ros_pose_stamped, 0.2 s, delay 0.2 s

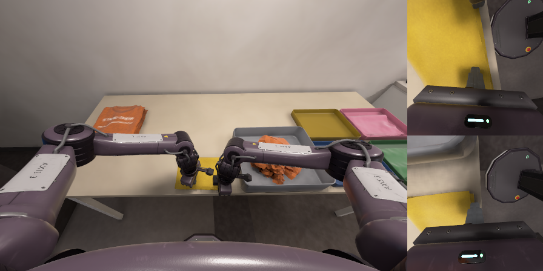R 373 -86 19, 0 7 -100, -100 -1 0, 0. L 409 39 16, 0 -6 -100, -94 34 -2, 0. Base. Head 0 50. Camera 131 -15 697, 64 1 -77, 0 -100 -1
right_pose: {position: {x: 0.3726, y: -0.0859, z: 0.0191}, orientation: {x: -0.709, y: 0.704, z: 0.026, w: 0.025}}
right_gripper: {position: 0.0000}
left_pose: {position: {x: 0.4090, y: 0.0390, z: 0.0164}, orientation: {x: 0.574, y: -0.818, z: 0.026, w: 0.018}}
left_gripper: {position: 0.0000}
base: {forward: 0.0000, left: 0.0000, turn_left: 0.000}
head: {pan: 0.001, tilt: 0.874}

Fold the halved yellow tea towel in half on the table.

right_pose: {position: {x: 0.3733, y: -0.0858, z: 0.0123}, orientation: {x: -0.709, y: 0.704, z: 0.026, w: 0.025}}
left_pose: {position: {x: 0.4087, y: 0.0396, z: 0.0134}, orientation: {x: 0.575, y: -0.818, z: 0.026, w: 0.019}}
base: {forward: 0.0001, left: 0.0000, turn_left: 0.000}
